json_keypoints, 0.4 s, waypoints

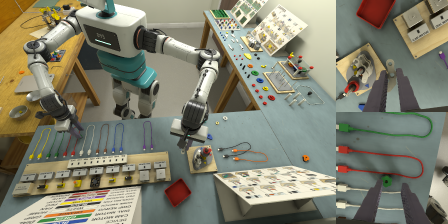R 532 25 33, 0 0 -100, -87 -50 0, 37. L 408 580 153, 0 -1 -100, 16 -99 1, 18. Base. Camera 691 617 782, -54 -23 -81, -43 90 2
{"right": {"points": [531.5, 25.4, 153.0, 556.6, 39.0, 33.0, 506.6, 10.6, 33.0]}, "left": {"points": [407.9, 580.7, 273.4, 410.9, 560.9, 153.5, 404.9, 598.9, 153.2]}, "base": [0.0, 0.0, 0.000]}

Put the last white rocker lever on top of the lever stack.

{"right": {"points": [531.0, 25.6, 153.4, 556.5, 39.2, 33.4, 506.5, 10.7, 33.4]}, "left": {"points": [402.4, 651.1, 281.8, 407.4, 642.3, 161.8, 397.0, 659.8, 161.8]}}
